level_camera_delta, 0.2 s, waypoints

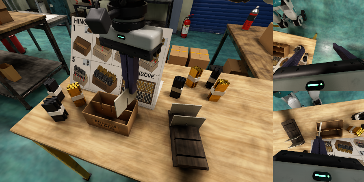R -16 247 258, 0 100 0, -84 0 54, 2. L -477 159 200, 0 100 0, -100 0 -5, 128. Base. Head -3 45. Camera 415, 0 71 71, 100 0 0

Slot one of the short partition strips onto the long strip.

R450504523501473501498 L500500500500500500500 B500500500 E501500
